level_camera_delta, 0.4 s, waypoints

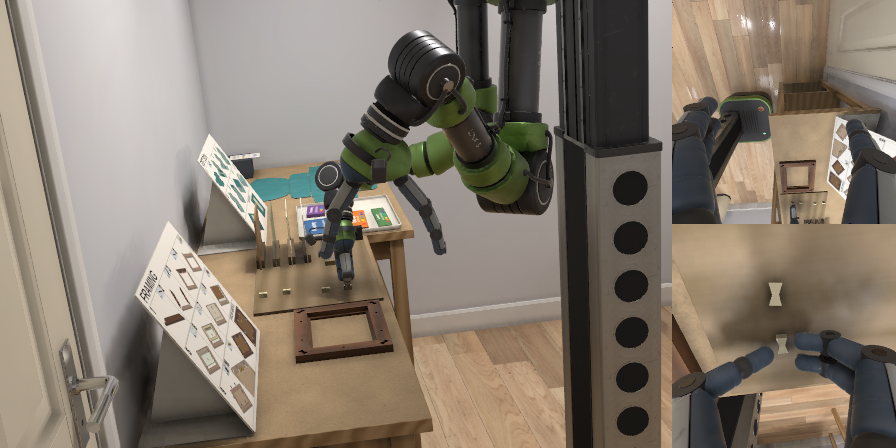R -46 677 1841, 0 100 5, -6 -5 100, 18, tips 0 -18 130, 12 17 131, -12 17 131. L 24 345 1066, -2 100 -2, -100 -2 8, 126, tips 0 75 145, 12 -74 147, -12 -74 147. Base. Camera 1502, -3 28 96, 99 11 0

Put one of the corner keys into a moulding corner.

R500514500501500500499t500500500i500500500m500500500 L500500500 B500500500
